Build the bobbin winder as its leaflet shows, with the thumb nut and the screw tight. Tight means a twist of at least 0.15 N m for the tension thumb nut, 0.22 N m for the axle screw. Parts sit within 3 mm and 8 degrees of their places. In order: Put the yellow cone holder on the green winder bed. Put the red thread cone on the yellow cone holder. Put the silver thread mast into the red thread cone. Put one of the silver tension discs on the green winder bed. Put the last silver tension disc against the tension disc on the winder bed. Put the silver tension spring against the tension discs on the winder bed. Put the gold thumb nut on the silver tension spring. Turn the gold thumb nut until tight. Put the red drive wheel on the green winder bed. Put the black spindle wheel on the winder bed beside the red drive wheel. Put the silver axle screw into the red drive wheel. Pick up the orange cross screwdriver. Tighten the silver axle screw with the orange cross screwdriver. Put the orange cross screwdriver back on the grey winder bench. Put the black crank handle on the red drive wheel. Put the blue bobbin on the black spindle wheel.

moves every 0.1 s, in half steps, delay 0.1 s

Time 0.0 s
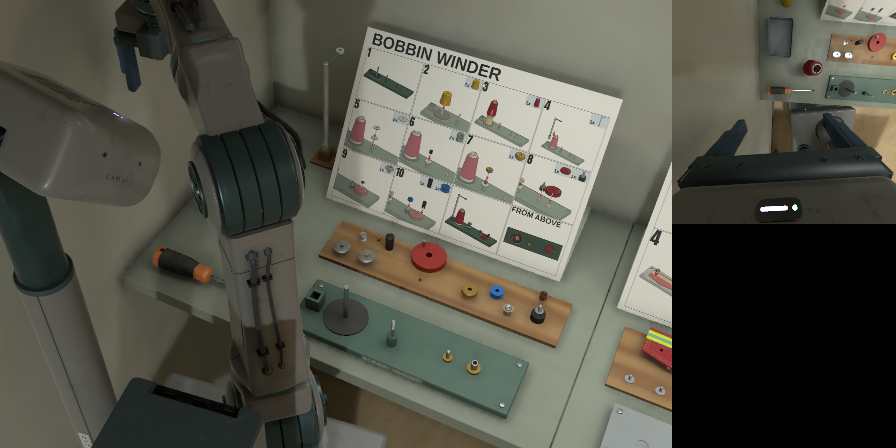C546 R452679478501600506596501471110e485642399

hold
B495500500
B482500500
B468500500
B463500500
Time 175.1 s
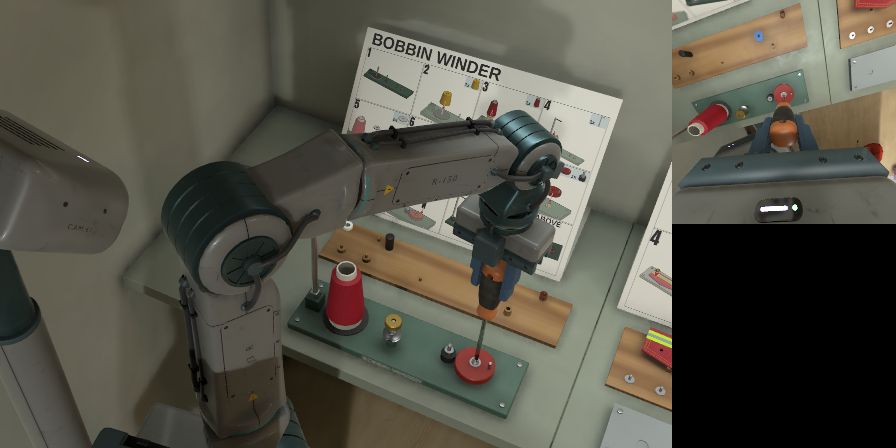C546 R558715428502600506590501457031e482642382

R500498500500384500500
R499498498500384500500
R500498500500384500500
R500500500500384500500
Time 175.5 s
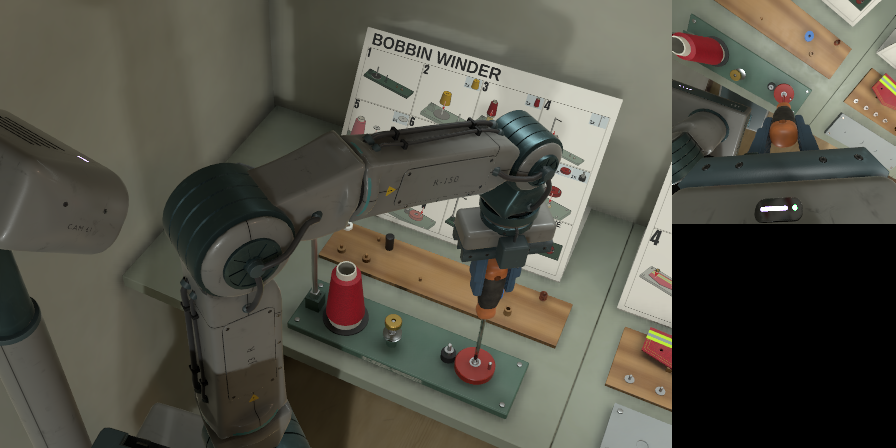C546 R557715430496600505593501538031e483642381

R500500500499386498500
R498500501500390500500
R498498501500406500500
R500500500500428500500
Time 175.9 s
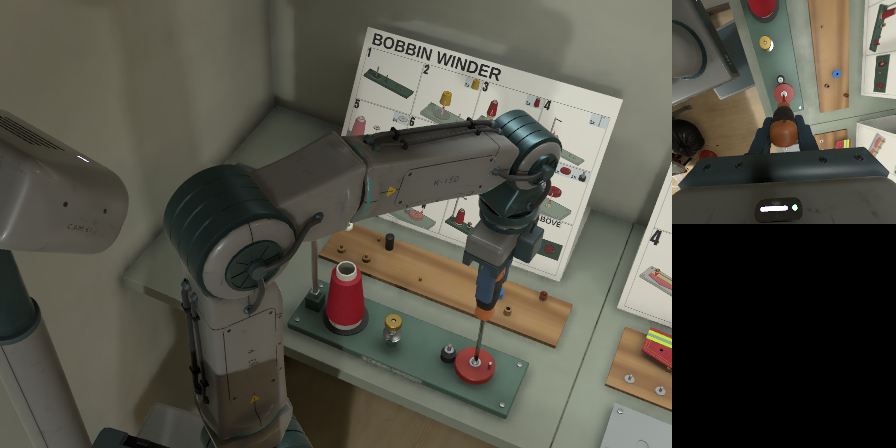C546 R555715431494600501541501591031e483642381

R500500500500454500500
R500500500500472500500
hold
hold
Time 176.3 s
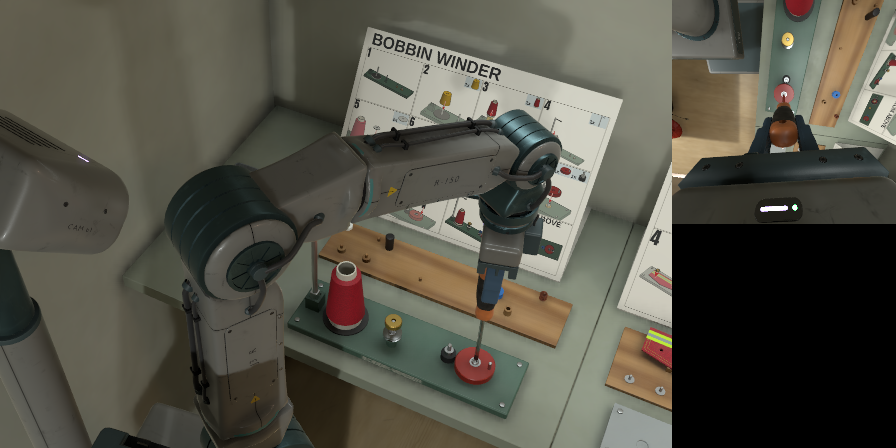C546 R555715431494600500519501598031e483642381

hold
R500504500500504500500
R498508501500510500500
R498510501500524500500
R498508501500544500500
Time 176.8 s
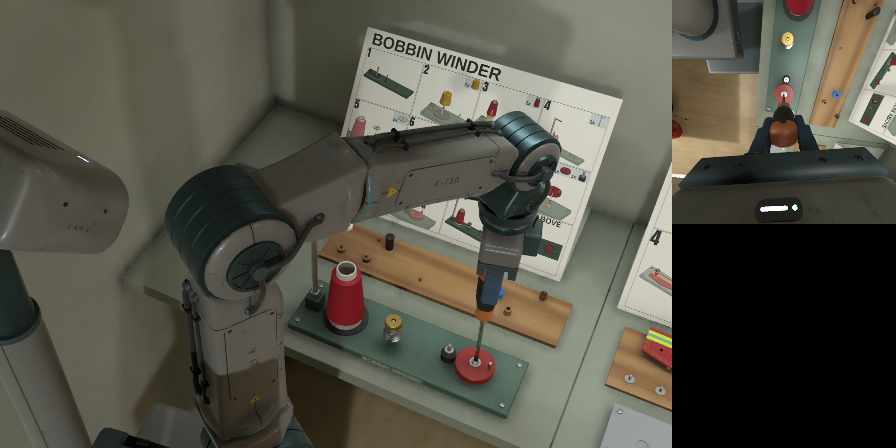C546 R555716431494600500524501597031e483642381

R500506500500574500500
R501506502501600502500
R501504502501614502500
R500504500500618500500
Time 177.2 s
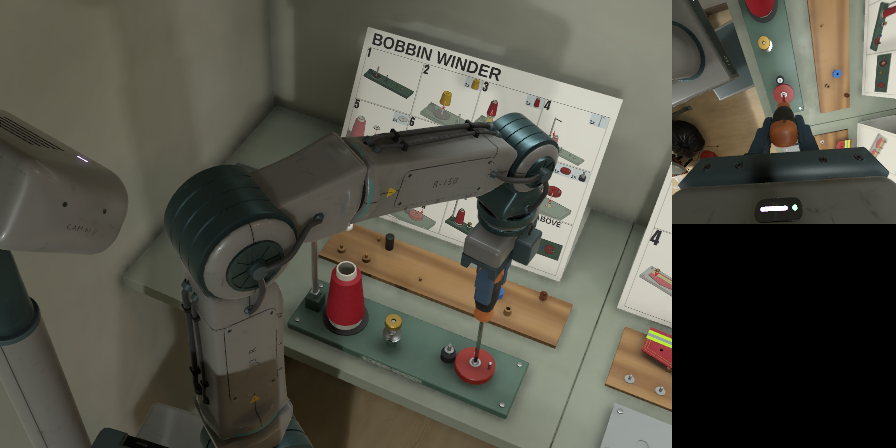C546 R556716431495600503572501570031e483642381

R500504500502618499500
R500504500502618499500
R500504500501618502500
R500504500501620502500
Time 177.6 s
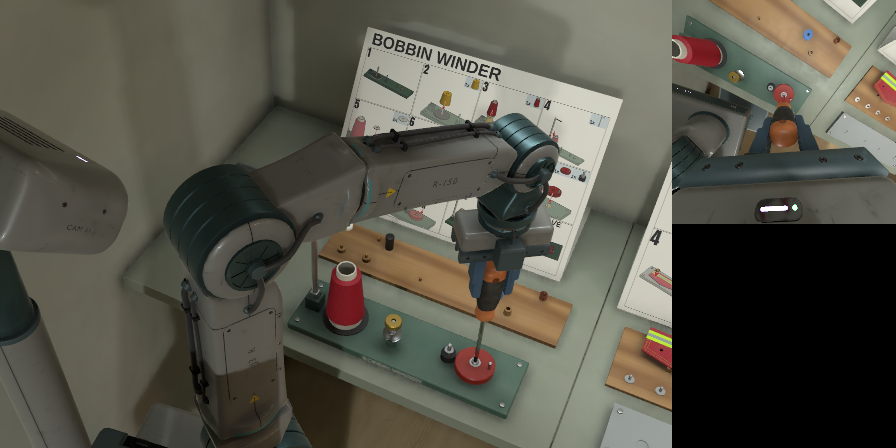C546 R558716430500600506600501494031e483642381

R500504500503620501500e496500508
R500504500500618500500
R500504500500618500500
R500504500500618500500
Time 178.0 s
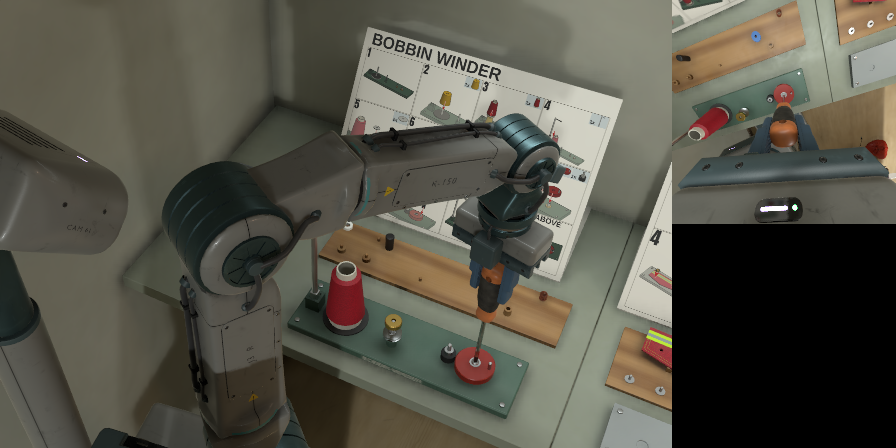C546 R558716427504600504563500422031e482642382

R500504500502618499500
R500504500502618499500
R500504500503618501500
R502504499503618501500
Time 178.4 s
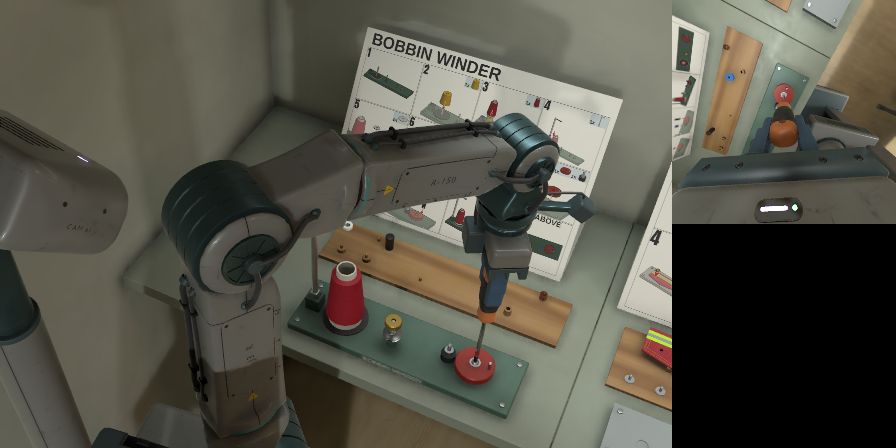C546 R556716426506600500485501401031e482642382

R500504500500618500500
R500504500500620500500
R500504500500620500500
R500504500500618500500
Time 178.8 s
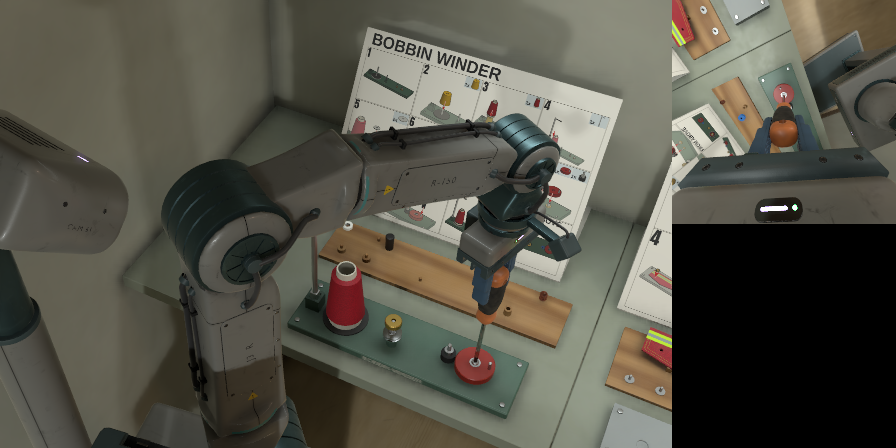C546 R554716426504600495417501445031e482642383

R501504502500618500500
R500504500500612500500
R500504500500572500500
R500504500500530500500
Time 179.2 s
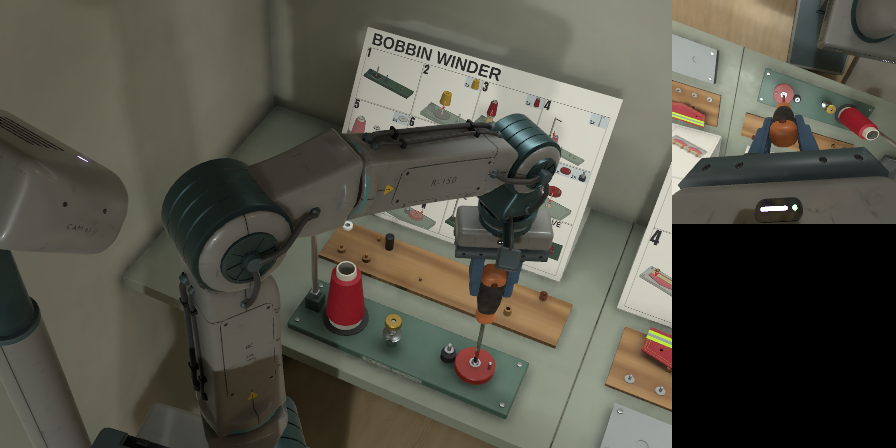C546 R553716428500600494402501520031e482642383

hold
R500504500
hold
R500498500
R500492500500494500500
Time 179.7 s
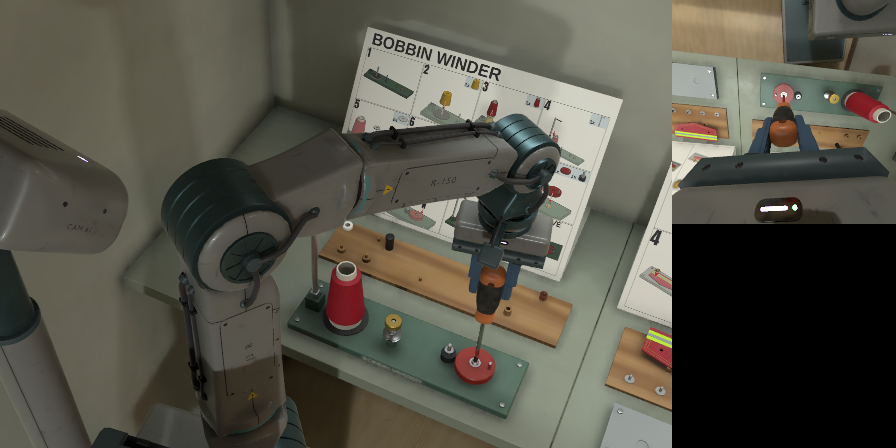C546 R553716428499600494403501525031e482642383

R500490500500462500500
R500494500502428499500
R500498500500408500500
R499500498500404500500
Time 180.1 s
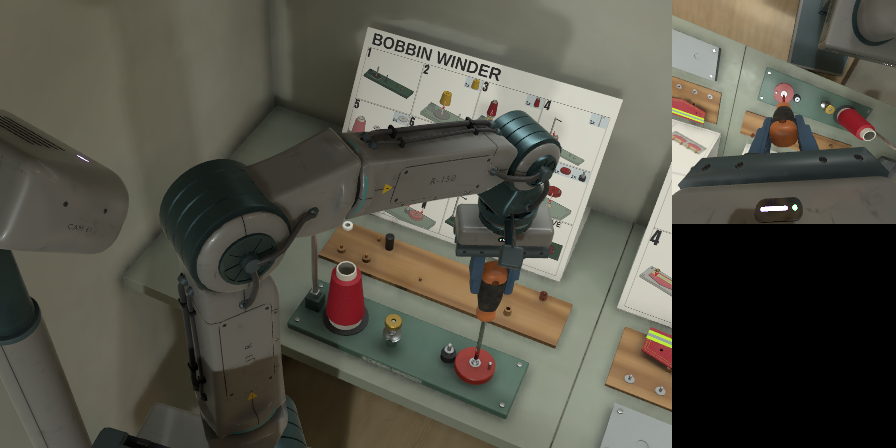C546 R553715427502600494401501484031e482642383

R500500500500404500500
R500500500500404500500e498500504
R500498500500404500500
R502498499500408500500
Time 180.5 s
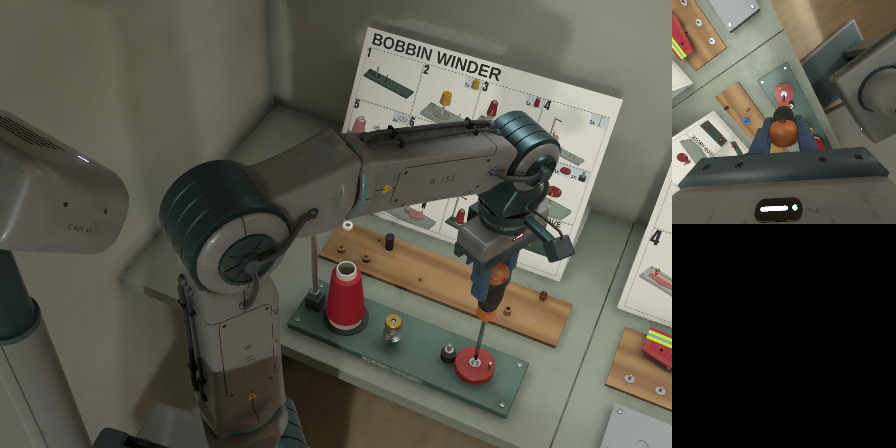C546 R555715426505600497434501425031e481642383

R502498499500420500500
R502500499500434500500
R500500500500454500500
R500500500500472500500
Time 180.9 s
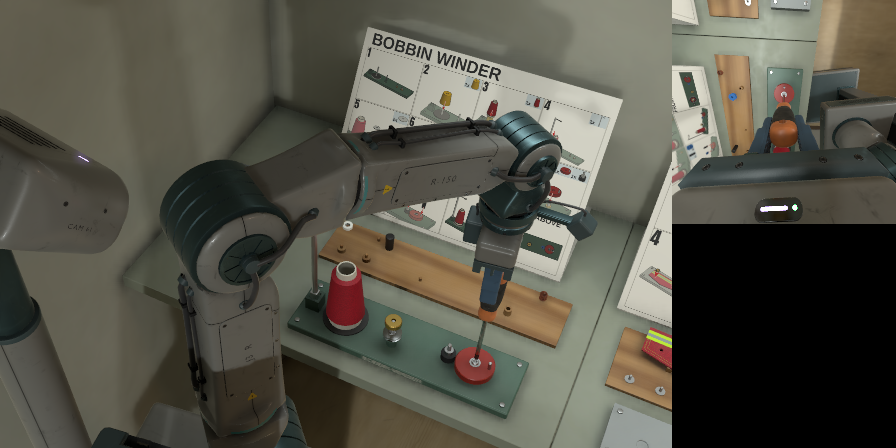C546 R556715426506600500476502403031e482642382

hold
R500500500500496500500
hold
hold
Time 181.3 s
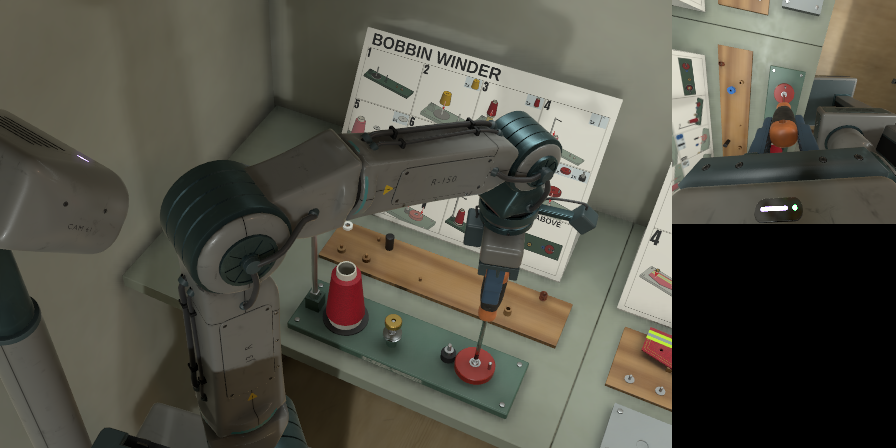C546 R556715426506600500482501402031e482642382

R500502500500504500500
R497506499500510500500
R497510499500526500500
R499508498500536500500
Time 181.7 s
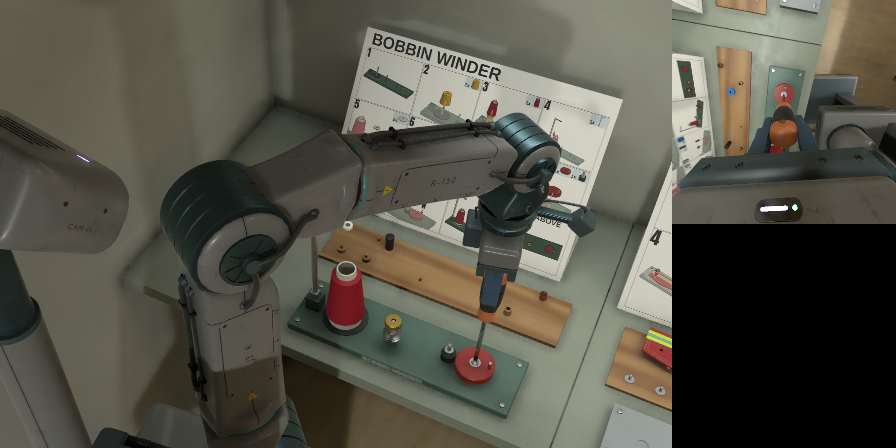C546 R556716426507600500473501404031e482642382

R500506500500528500500
hold
hold
hold
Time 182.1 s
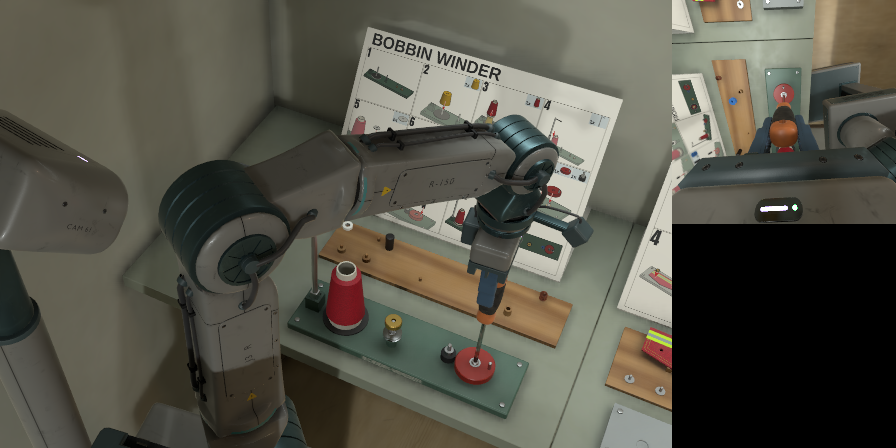C546 R556716425507600499462501408031e482642382

R500504500501514502500
R500504500501530502500
R500504500500536500500
R500506500500536500500
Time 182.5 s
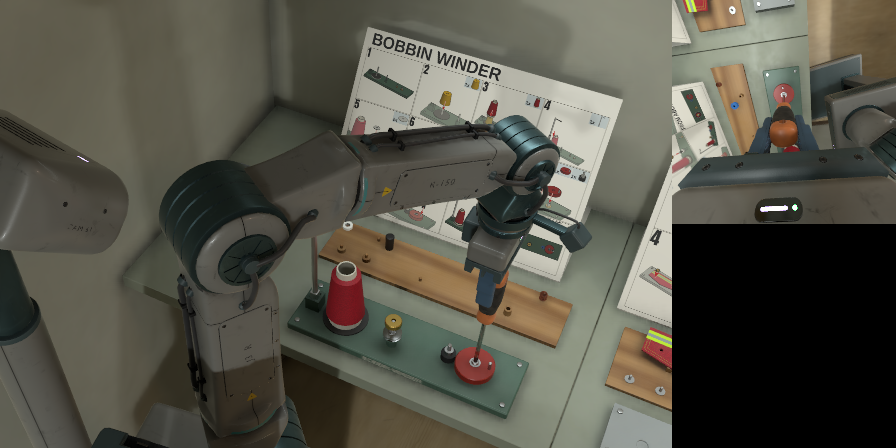C546 R555716425506600498447502415031e482642382

R500506500500538500500
R500506500501538502500
R500506500500538500500
R500506500500536500500
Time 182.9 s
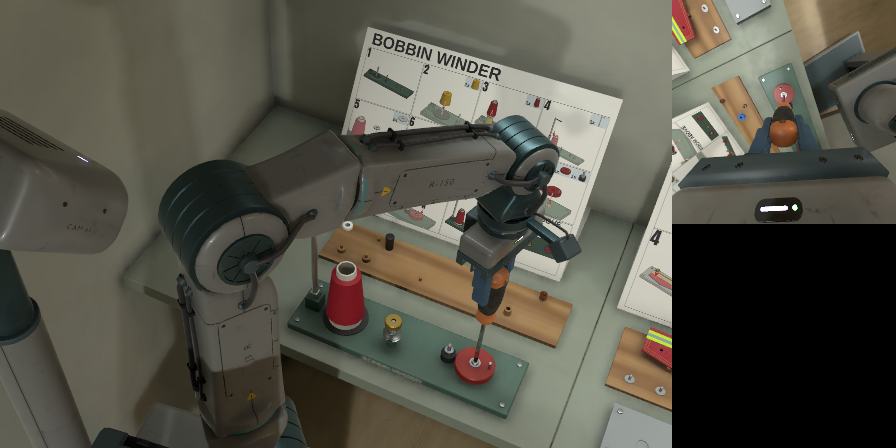C546 R554716425505600497427502432031e481642382

R501506502500536500500
R501506502498538501500
R499506503500538500500
R498506501500538500500
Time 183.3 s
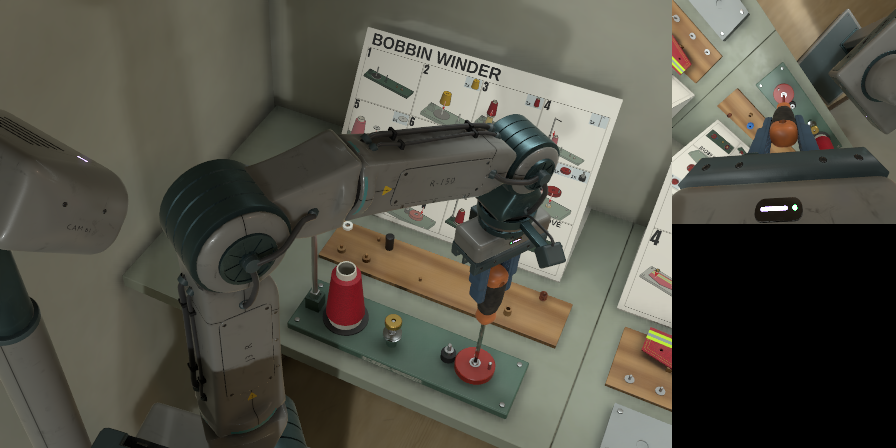C546 R554716426504600495412501453031e482642383

R500506500501536502500
R500506500501536502500
R500506500501528502500
R500500500500488500500
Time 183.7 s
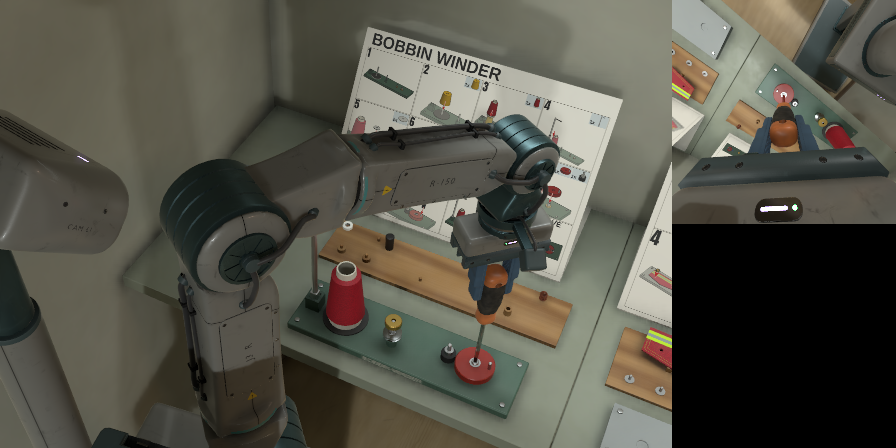C546 R553716426503600495403502475031e481642383

hold
hold
hold
hold
R500502500500512500500
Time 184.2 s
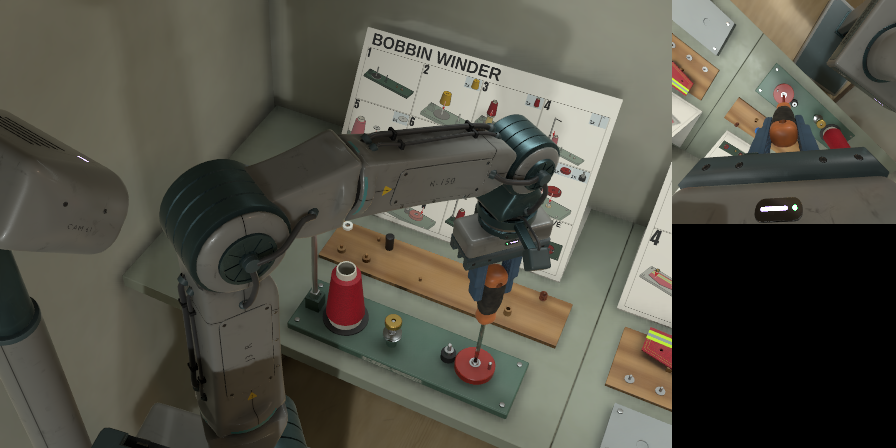C546 R554716426503600495406501466031e482642383

R499504498500526500500
R499506498500534500500
R499506498500534500500
R500506500498522501500
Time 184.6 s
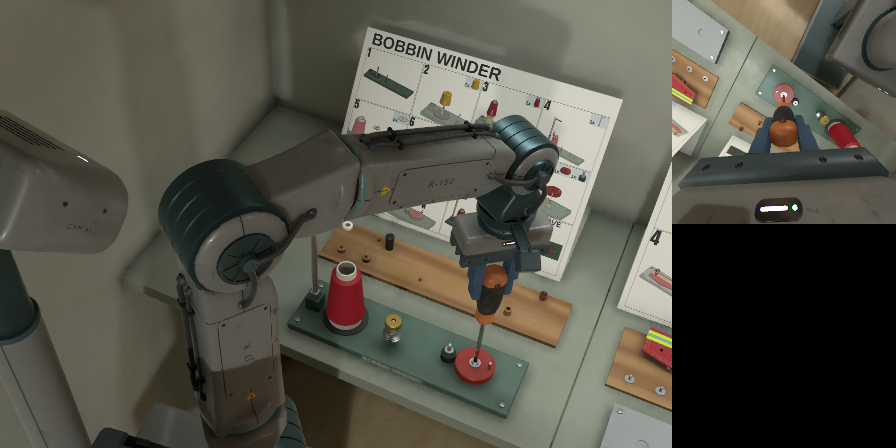C546 R553716426503600495402502482031e481642383

R500506500498510501500
hold
hold
R499494498500504500505
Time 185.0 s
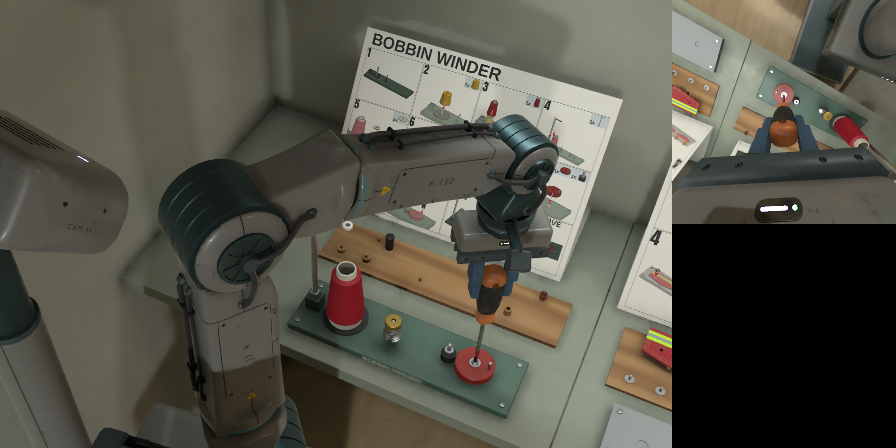C546 R553716427502600494401502488031e481642383

R497480499
R487466499500500500500
R473452499500492500505
R446468499501472502500
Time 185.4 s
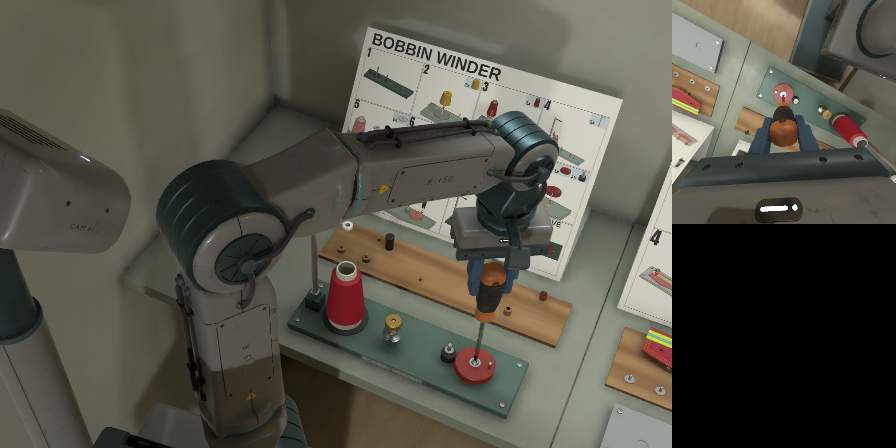C546 R551712426502600494401502488032e478642382

R430482500504450502500
R424490499504432502500
R435496501505426504500
R442500501503424505500
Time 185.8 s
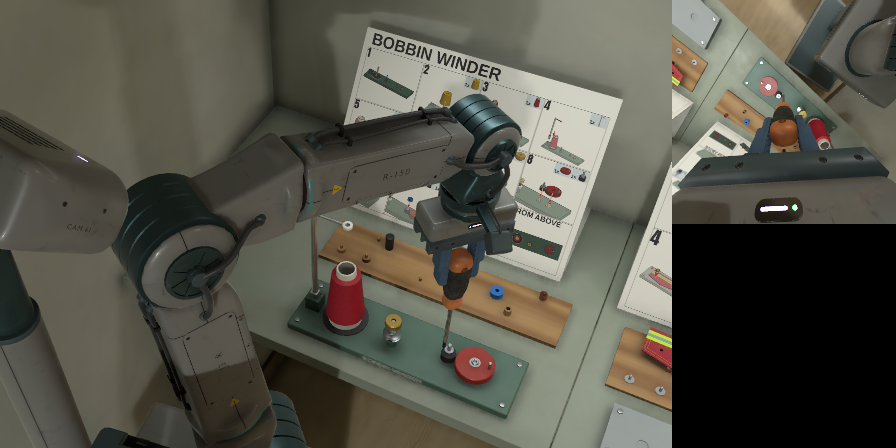C546 R538708425503600498412501452032e467643376

R443500503503424505500
R442500501503424505500
R442502501503424505500
R443502503502424506500
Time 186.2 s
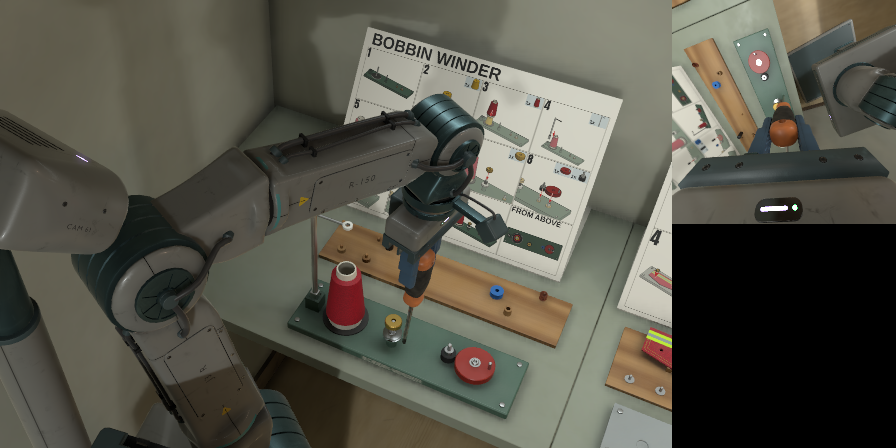C546 R528709425500600501449501414032e463645370

R443502505502424506500e491504480
R445502509500424507500e496504483
R445502509500424507500
R444502510499424506500
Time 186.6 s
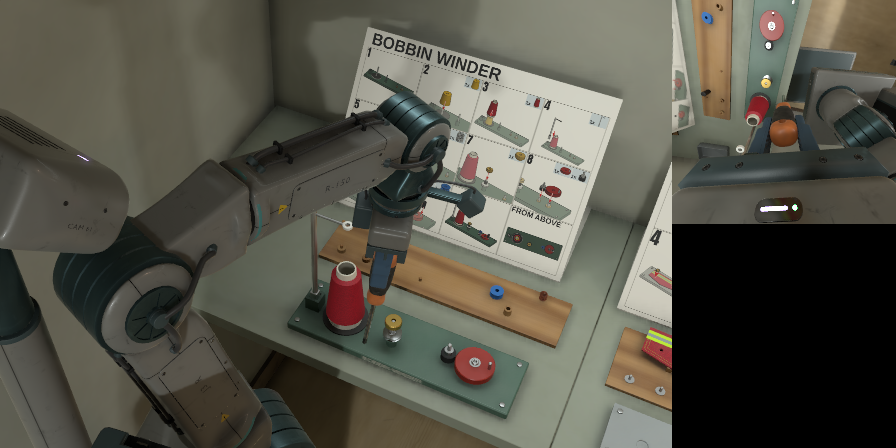C546 R518709427495600501501501400032e462646366

R445502511499424506500
R447502515497424507500
R449502518497424507500
R450502520496424505500
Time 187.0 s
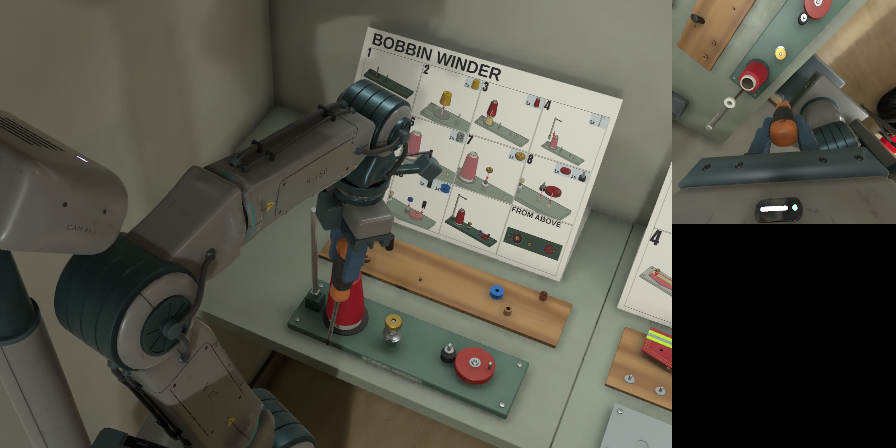C546 R508710430492600496553500415032e465645363

R453502520496424505500
R455502523495424503500
R457502525495424503500
R456502528495424503500
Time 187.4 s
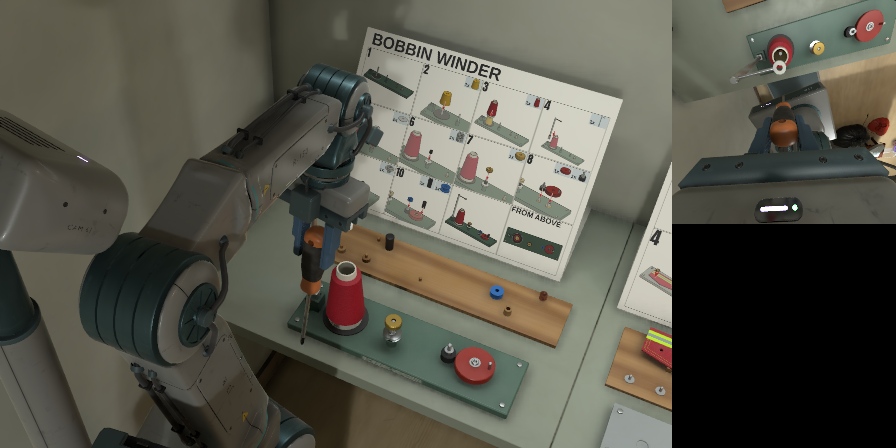C546 R498710436494599488589500455032e470644364

R460502530494424502500
R461502532494424502500
R461500534496424501500
R463502535494424499500
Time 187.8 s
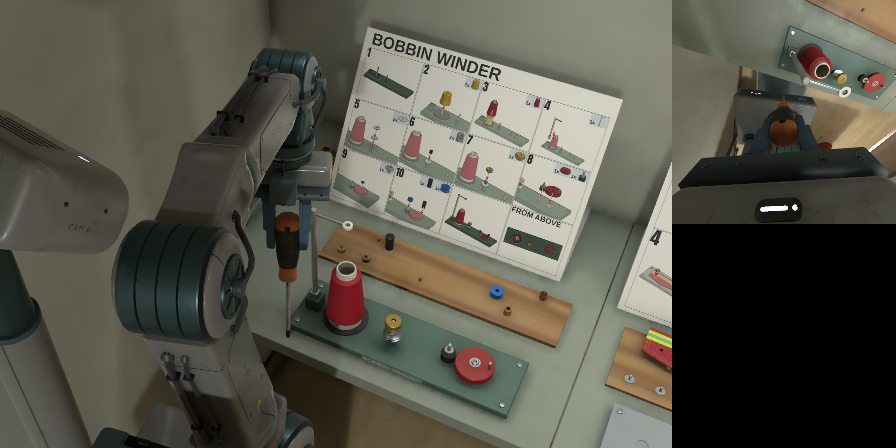C546 R489711443501598482600501509032e475643370

R466502538494426499500
R465504541494426499500
R466506543496424498500
R465512544497424495500
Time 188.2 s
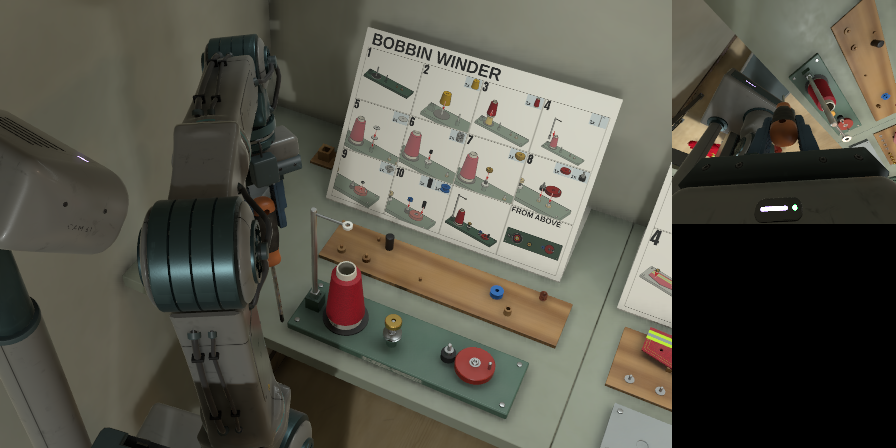C546 R481712452512598482581501558032e478642377

R461518546497426495500
R456534549498440497500
R456550549499456498500
R466556538500476500500
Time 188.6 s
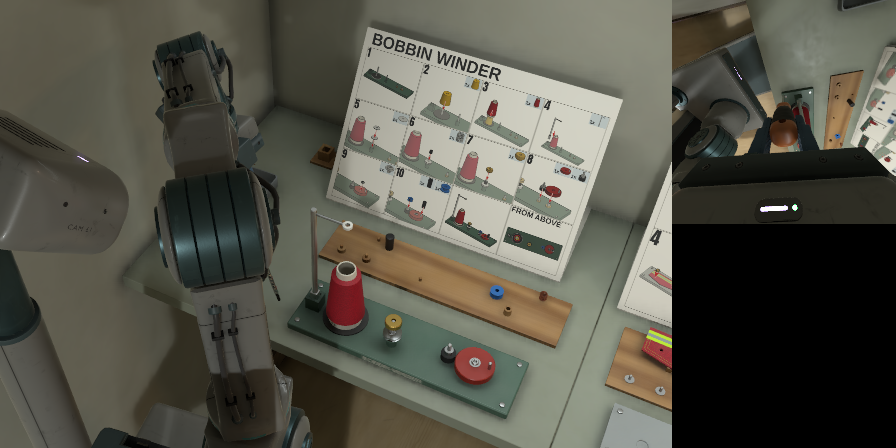C546 R471717462522597488545501589032e480642387

R479550522
R491534508
R497522502
R491514504501500502500
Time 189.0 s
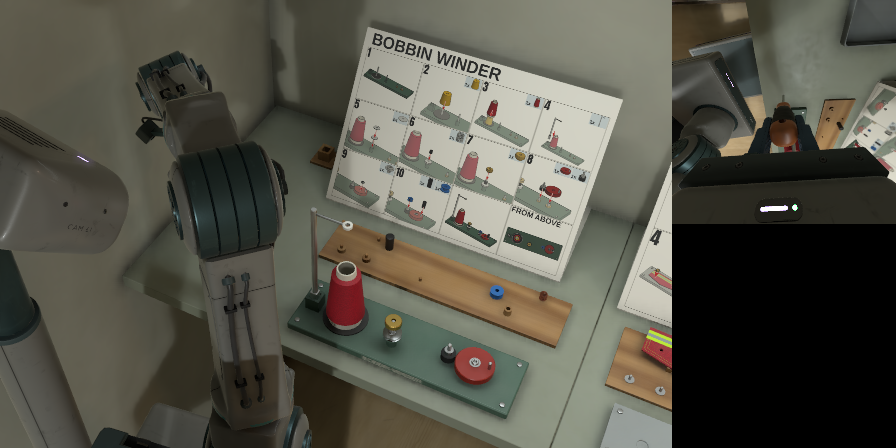C546 R467726466523597490539501592032e481643393

R483512507502500506500
R474516511503502508500
R467518515505502511500
R456526518506500513500
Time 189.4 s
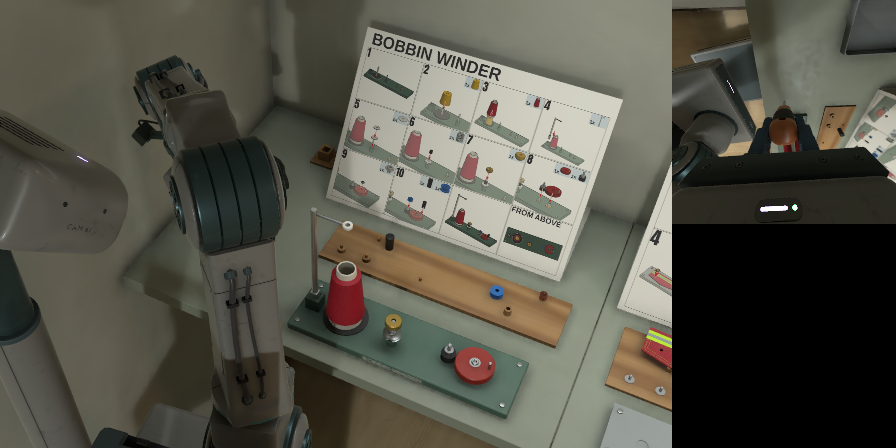C546 R464728468520597490539501592032e481643395

R451532521507500517500
R449538521507500517500
R449544521508500519500
R450552520509500520500
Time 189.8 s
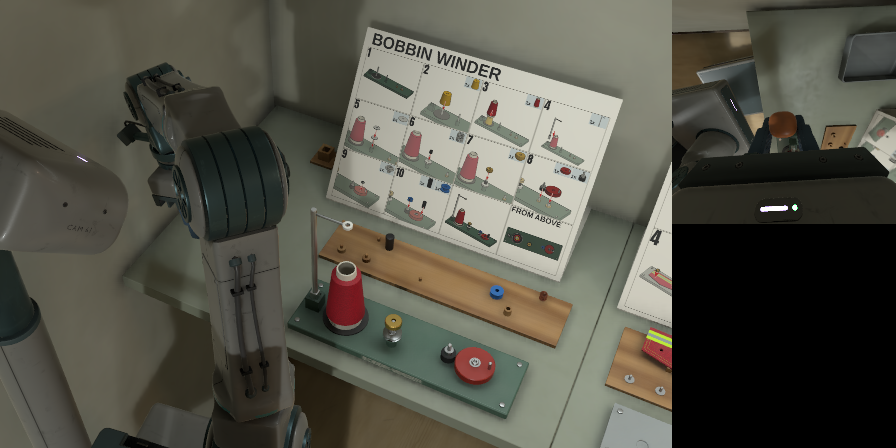C546 R453735472510599495539501592032e481644401

R454554517509500520500
R460556516508500519500
R464556515508500519500
R470556513507500517500
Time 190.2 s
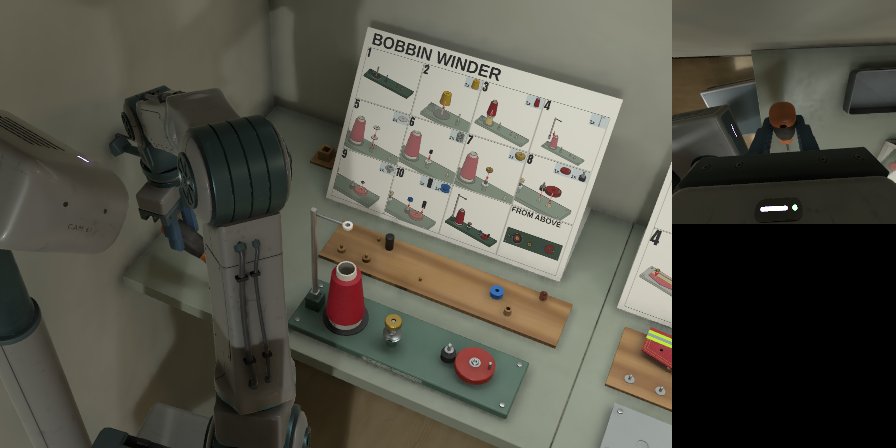C546 R444746476497600500539501592032e481646407

R478554510506500515500e512508531
R482548505505500514500
R488542504506500513500
R491536501505500511500
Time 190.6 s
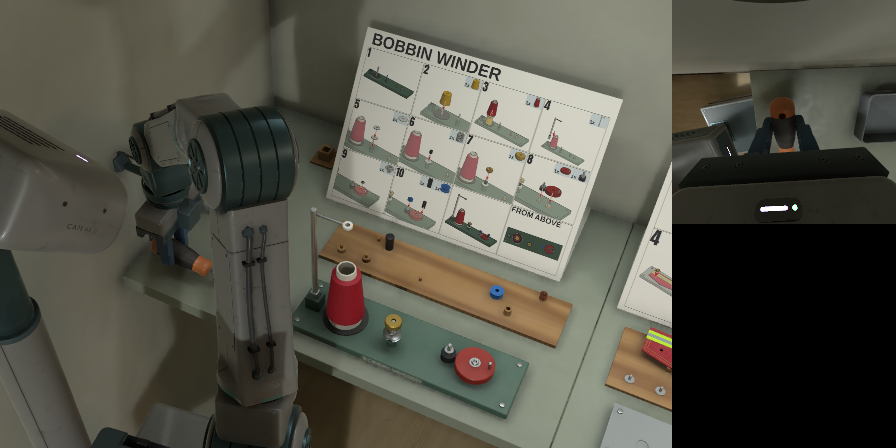C546 R439757477487599504539502592032e483647413

R496530501504500509500
R498522501
R498514501502500503500
hold
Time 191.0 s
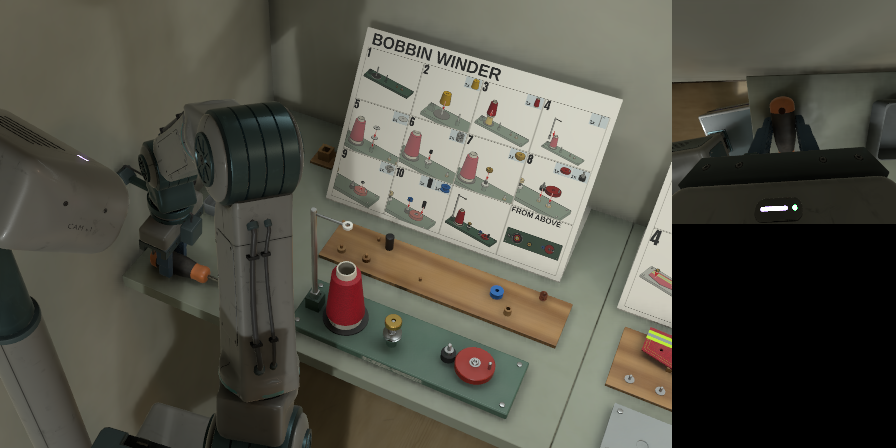C546 R438761477482598506538501592032e483648415

hold
R500500500
hold
hold
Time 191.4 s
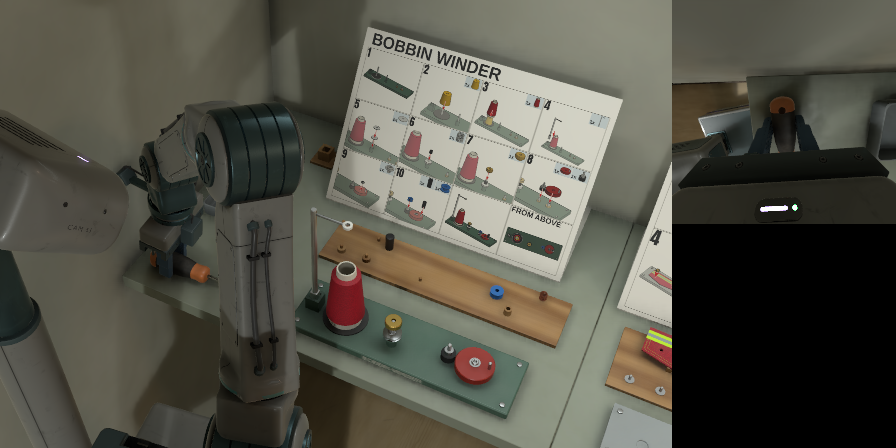C546 R438762478482598506539501592032e483648415

R500500500
R500500500500500500500
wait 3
R500500500500500500516
hold
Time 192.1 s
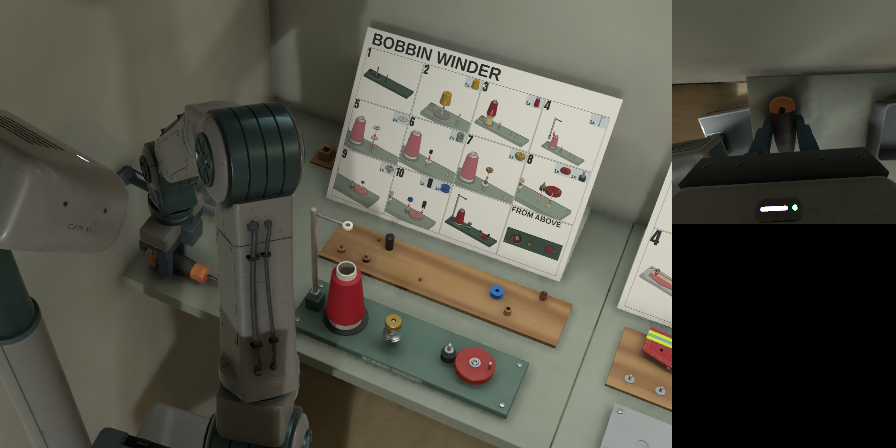C546 R438762478481598507538501592032e483648415

hold
R500492500
R501482502
R504462502
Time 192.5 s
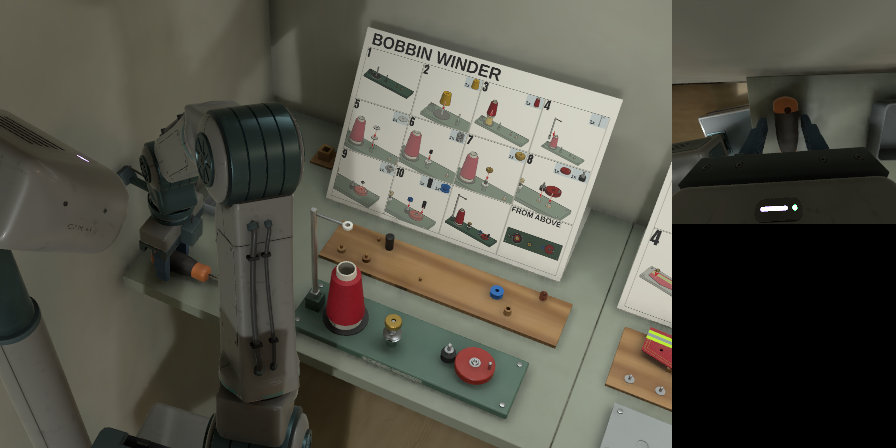C546 R438761478481598507538501592048e483648414

R507442500
R527434503
R555442506499500498500
R588458512498502497500
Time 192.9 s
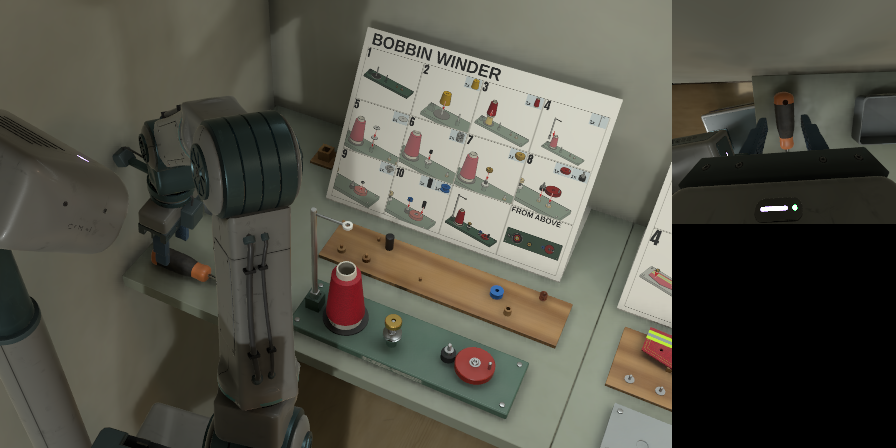C546 R442749478482598507538501592048e484645404

R609470514497502495500
R622482515495502493500
R629490518495502493500
R632496519497504492500
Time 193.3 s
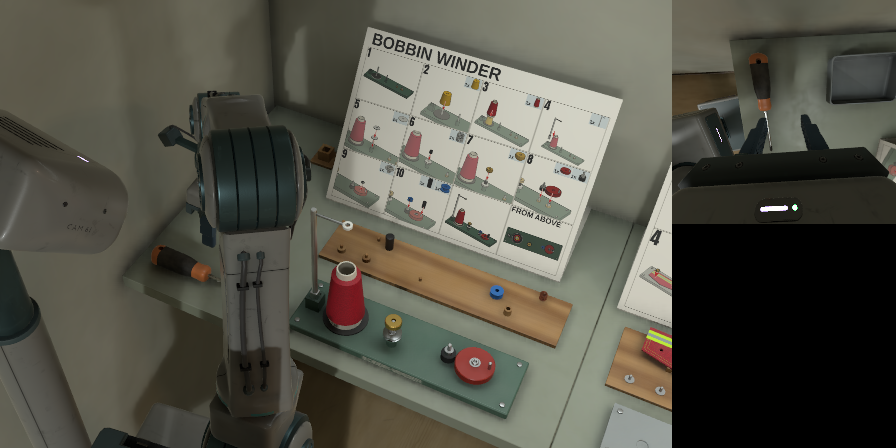C546 R464744481485599505540502592048e487644401

R631500517497504492500
R629504515497502492500
R628504516497502492500
R626504518497502492500
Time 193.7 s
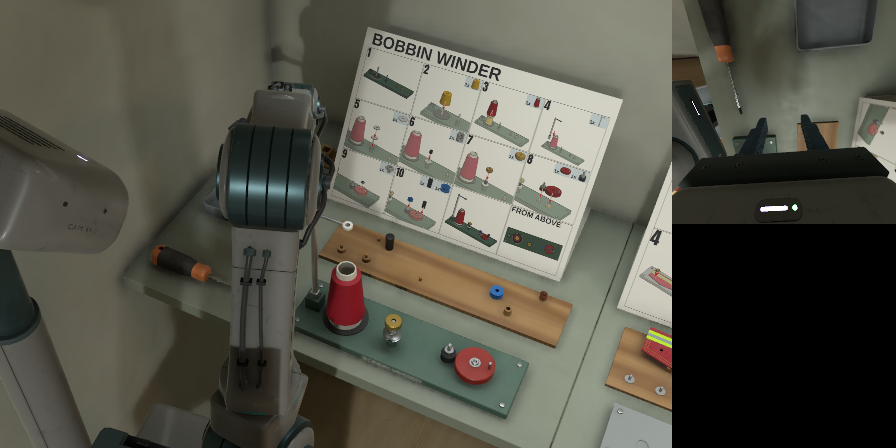C546 R491744485490599503541502591048e493645404

R623506517497502492500
R615510515498502494500
R601514513
R577520510
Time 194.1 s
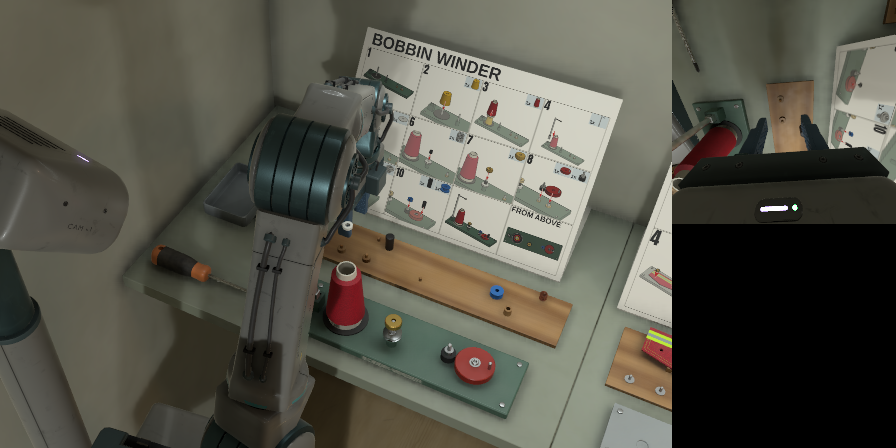C546 R516745489494600501543502590048e501648410

R552524508
R528520505
R509510503
hold
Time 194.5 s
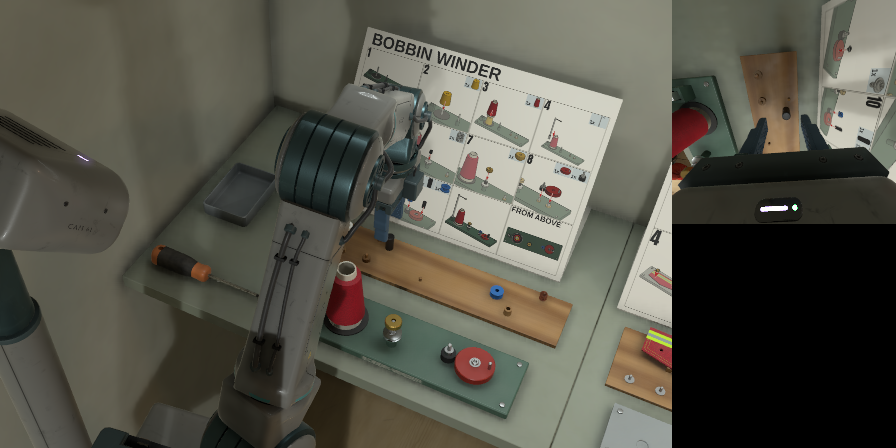C546 R525750490494600501543501590048e505650413

hold
hold
R500504500500500500480
R501516502
R501532502
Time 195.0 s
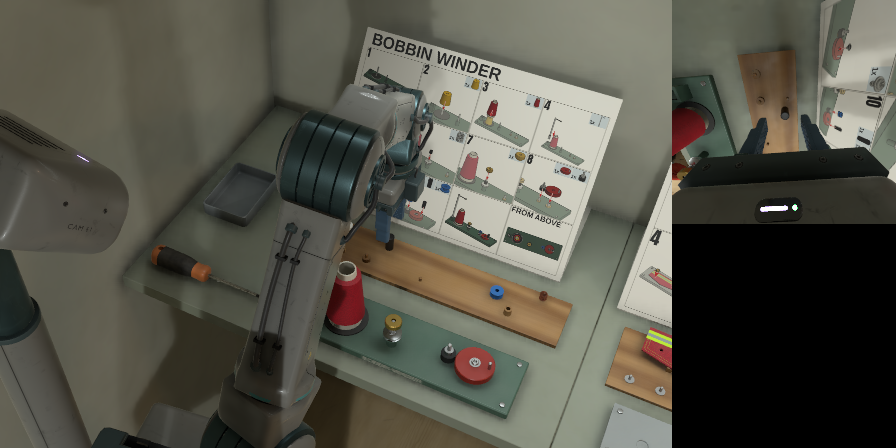C546 R525750491494600502543501590027e505650413

R501542502500502500500
R502540499
R502526499
R502512499
